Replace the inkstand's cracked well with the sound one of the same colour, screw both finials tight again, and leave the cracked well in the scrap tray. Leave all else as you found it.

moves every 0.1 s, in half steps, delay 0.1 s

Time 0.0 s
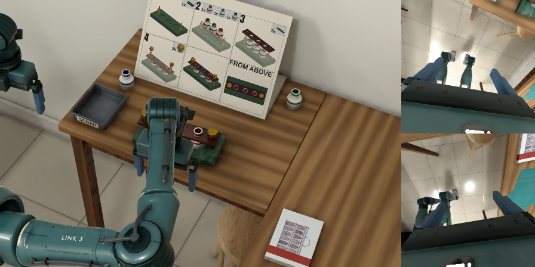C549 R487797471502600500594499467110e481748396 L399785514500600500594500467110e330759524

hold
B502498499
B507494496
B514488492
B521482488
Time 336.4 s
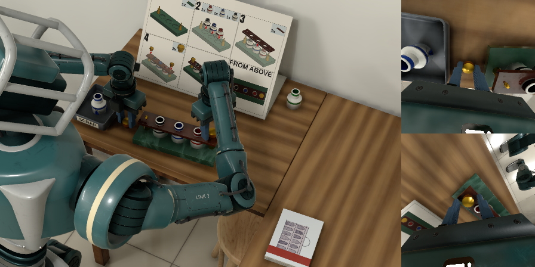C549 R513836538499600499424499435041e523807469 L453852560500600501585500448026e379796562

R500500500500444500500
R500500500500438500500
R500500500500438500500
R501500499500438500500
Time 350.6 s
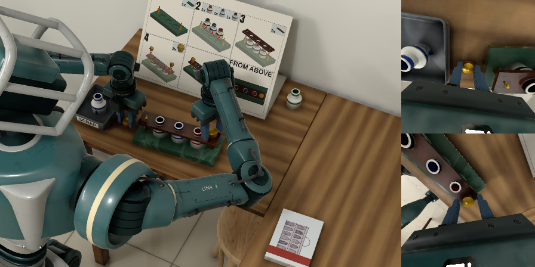C549 R513836539500600501577500564038e531796467 L453852560500600501585500448026e379796562

R500500500500500500497
hold
R500500500500500500497
hold
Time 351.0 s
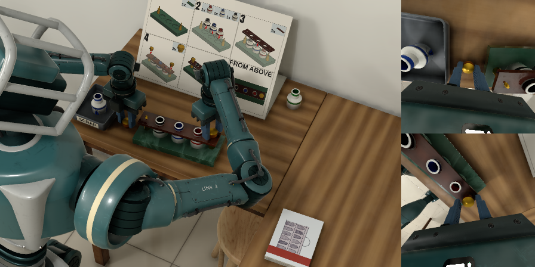C549 R513836539500600501577500564032e531796467 L453852560500600501585500448026e379796562

R500500500500500500497
hold
R500500500500500500497
hold
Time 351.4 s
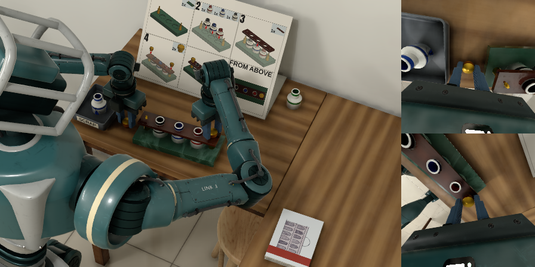C549 R513836539500600501577500564026e531796467 L453852560500600500585500448026e379796562

R500500500500500500497
hold
R500500500500500500497
R500500500500500500497
R500500500500500500497
hold
R500500500500500500497
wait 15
R500500500500518500500
R500500500500550500500
R500500500500572500500
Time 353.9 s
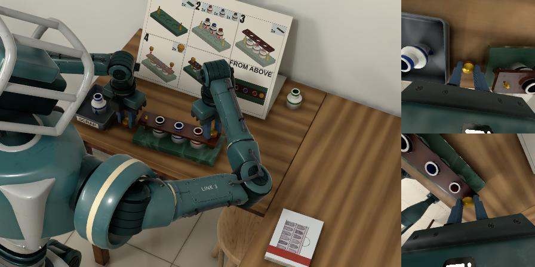C549 R513836539500600501587500550026e530796467 L453852560500600500585500448026e379796562

R500500500500580500500
R500500500500580500500
R500500500500580500500
R500500500500582500500
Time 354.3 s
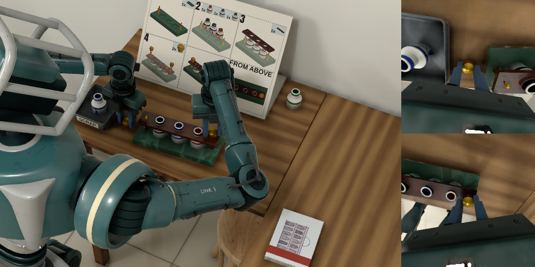C549 R513836539501600501600500493026e529800467 L453852560500600500585500448026e379796562

R500500500499582501500
R500500500499580501500
R500500500500580500500
R500500500500580500500
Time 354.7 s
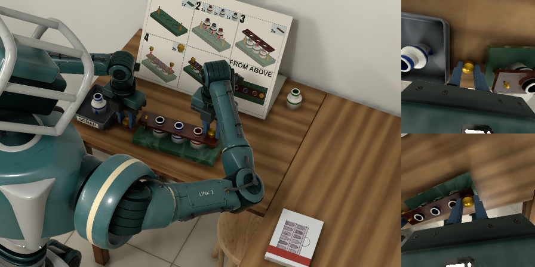C549 R514836539501600500579500438026e526803468 L453852560500600500585500448026e379796562

R500500500500582500500
R500500500500580500500
R500500500500580500500
R500500500500580500500
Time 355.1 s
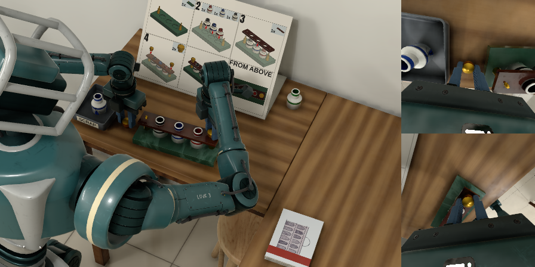C549 R514836538501600500530500405026e523807468 L453852560500600501585500448026e379796562

R500500500499580501500
R500500500499582501500
R500500500500582500500
R500500500499580499500
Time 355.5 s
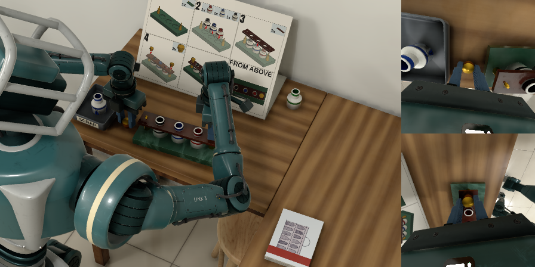C549 R514836538500600499471499404026e519811469 L453852560500600501585500448026e379796562

R500500500499580499500
R500500500500582500500
R500500500500564500500
R500500500500532500500
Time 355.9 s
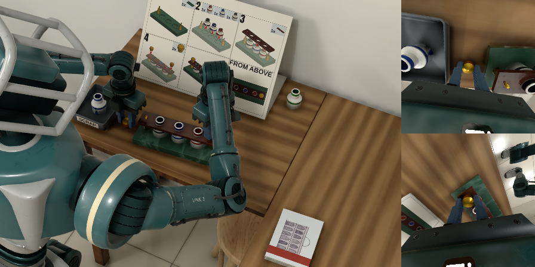C549 R513836538499600499426499433027e518812470 L453852560500600501585500448026e379796562

hold
hold
R500500500500500500514
hold
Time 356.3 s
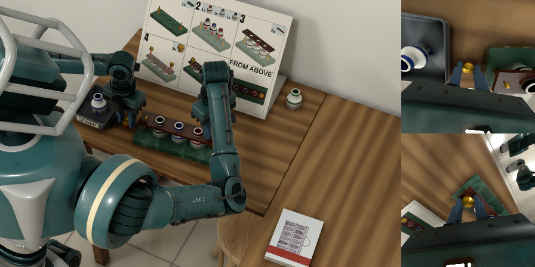C549 R513836538499600499423499436027e518812470 L453852560500600501585500448026e379796562

hold
hold
hold
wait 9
R500500500500486500500
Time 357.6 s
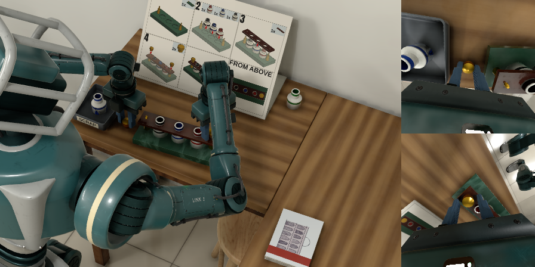C549 R513836538499600499423499436040e518812470 L453852560500600501585500448026e379796562

R500500500500462500500
R500500500500444500500
R500500500500438500500
R500500500500438500500
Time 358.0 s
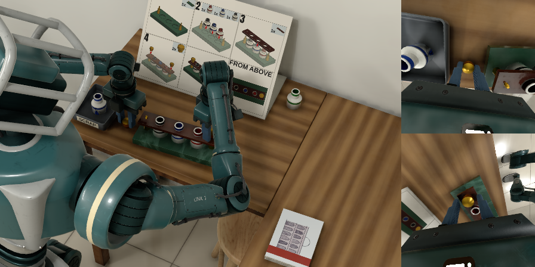C549 R513836538500600499451499413040e521810469 L453852560500600501585500448026e379796562

R501500501500438500500
R501500501501438501500
R501500499501438501500
R500500497500438500500
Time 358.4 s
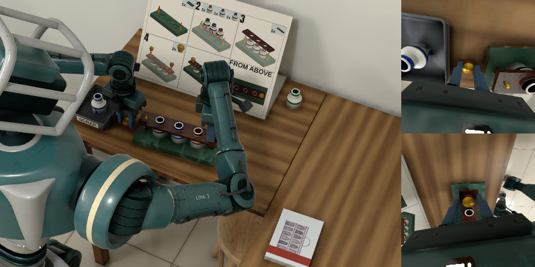C549 R514836538500600499495499400040e523807468 L453852560500600501585500448026e379796562

R500500500500438500500
R500500500500438500500
R500500500500438500500
R499500501500438500500
